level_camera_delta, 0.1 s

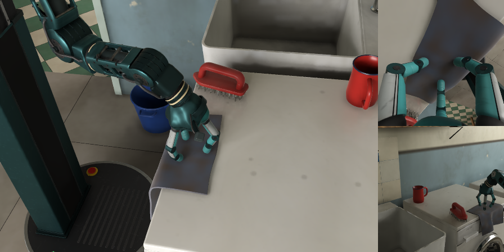R -52 788 727, 0 100 0, -98 0 21, 61, tips 0 -38 152, 34 19 152, -33 19 153. Camera 807, -5 70 71, 100 7 0

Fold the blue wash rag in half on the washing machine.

R515502496500500500501t500499500i501501500m501500500
